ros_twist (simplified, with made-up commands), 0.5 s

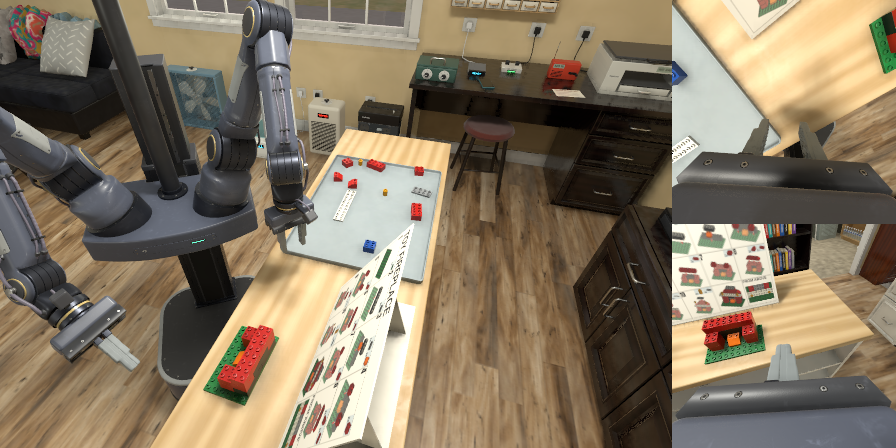R 578 -46 127, 61 59 -53, 69 -72 0, 0. L 331 304 102, 1 0 -100, 29 -96 0, 43. Base. Camera 1012 210 765, -72 22 -66, 29 96 0

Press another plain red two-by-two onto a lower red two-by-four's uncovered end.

right_twist: {linear: {x: 0.000, y: 0.000, z: 0.000}, angular: {x: 0.00, y: 0.00, z: 0.00}}
right_gripper: {position: 0.001}
left_twist: {linear: {x: -0.188, y: 0.125, z: -0.006}, angular: {x: 0.01, y: 0.01, z: 0.63}}
left_gripper: {position: 0.043}
cmd_vel: {linear: {x: 0.000, y: 0.000}, angular: {z: 0.000}}
